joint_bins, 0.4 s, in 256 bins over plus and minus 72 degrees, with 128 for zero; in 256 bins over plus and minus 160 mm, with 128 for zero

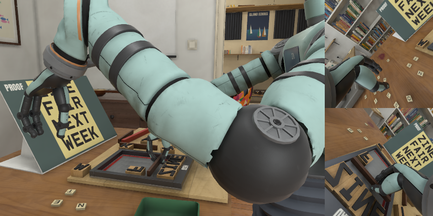R joints 72 18 -70 101 64 -116 123, 467 69 42, 1 -2 -100, 100 9 1, 3, tips 14 30 104, 18 46 105, 3 45 105. L joints 44 61 -3 102 89 -108 57, 569 376 201, 0 0 -100, -100 0 0, 34, tips 12 -16 105, 18 -63 105, 3 -63 105. Torso joints 186. Base. Camera 261 720 313, 28 -94 -17, -96 -29 0

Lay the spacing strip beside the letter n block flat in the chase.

127 127 127 126 125 130 127 0 128 128 128 128 128 128 128 128 128 128 128 128 128 128 128 128 110 128 128 128 128 128 128 128 128 128 128 128 128 128
